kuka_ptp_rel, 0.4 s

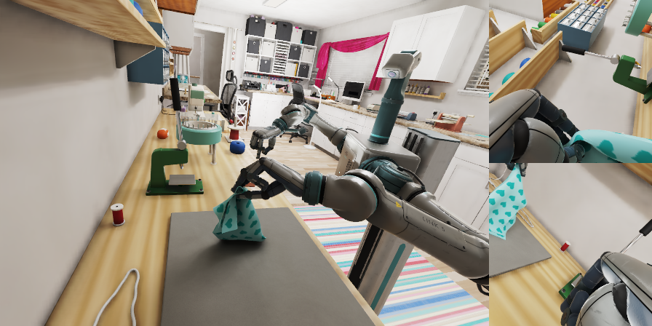R joints 114 45 87 124 60 58 -148, 468 56 145, 21 22 -95, 68 67 30, 0, tips 21 44 80, 18 49 119, 6 36 87, -8 31 78, -20 32 71. L joints 105 125 95 128 -63 -30 -37, 462 438 198, 78 16 -61, -59 50 -63, 0, tips 16 -42 123, 24 -60 122, 6 -55 125, -8 -29 64, -17 -31 56. Torso joints 628. Camera 402 848 431, 13 -92 -37, -98 -19 11

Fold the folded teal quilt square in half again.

L: PTP_REL {A1 6.28, A2 -3.84, A3 -1.07, A4 -1.48, A5 7.27, A6 -8.17, A7 -14.17}
L: GRIP(0.2)
